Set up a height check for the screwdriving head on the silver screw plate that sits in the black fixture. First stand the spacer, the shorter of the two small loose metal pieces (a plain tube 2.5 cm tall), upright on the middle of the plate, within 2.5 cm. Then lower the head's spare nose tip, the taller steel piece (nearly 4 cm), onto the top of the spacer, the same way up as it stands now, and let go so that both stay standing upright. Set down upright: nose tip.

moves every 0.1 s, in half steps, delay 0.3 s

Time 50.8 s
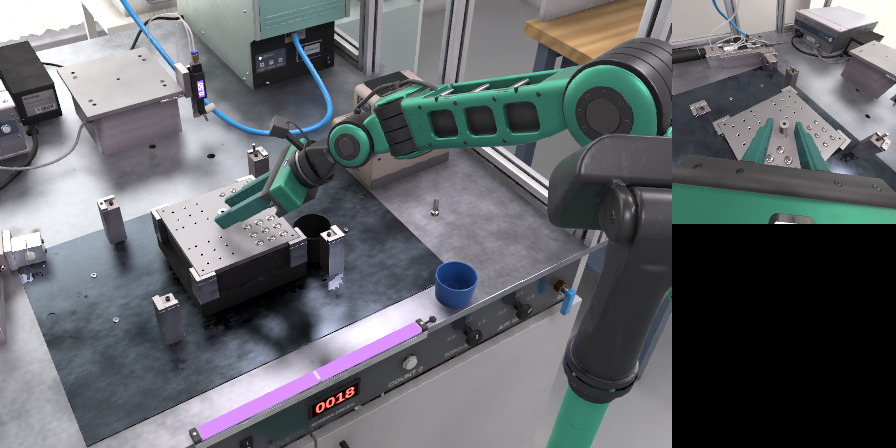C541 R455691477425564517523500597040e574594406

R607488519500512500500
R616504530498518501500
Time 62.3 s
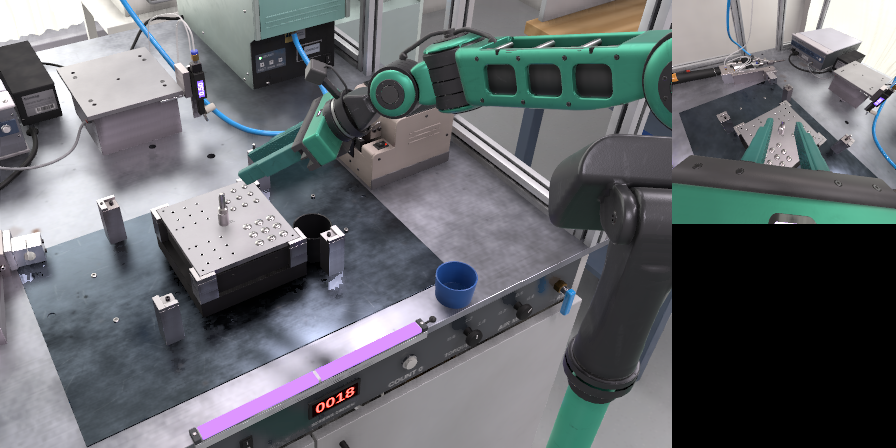C541 R466667474423561518522500597040e589581397

hold
hold
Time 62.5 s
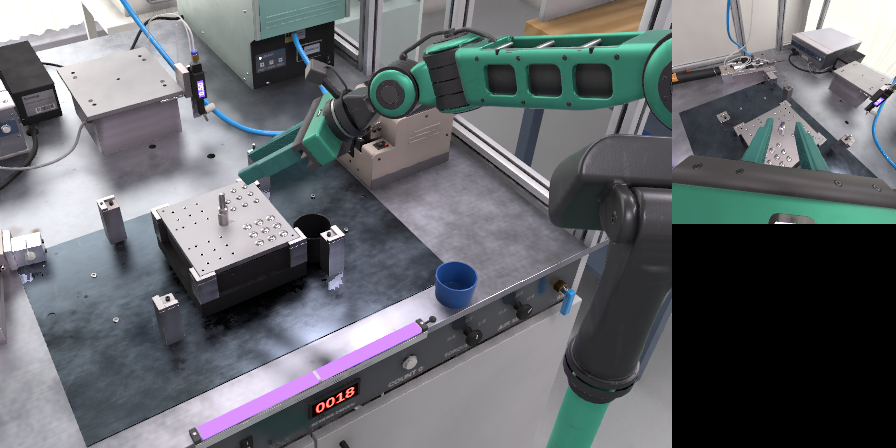C541 R466667474423561518522500597040e589581397

done
